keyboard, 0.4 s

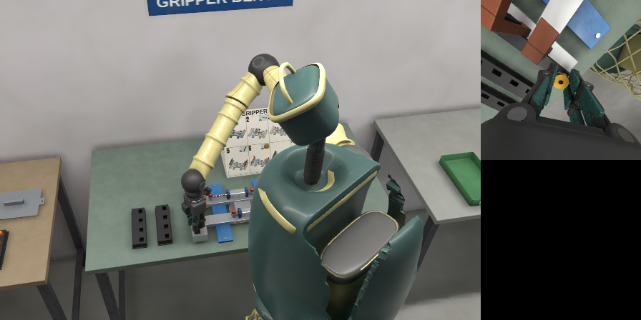R -149 1456 1201, 0 100 1, 55 0 -84, 23. Base. Camera 1568, 1 68 73, 100 -2 0

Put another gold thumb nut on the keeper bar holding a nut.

> d1 w1 x8
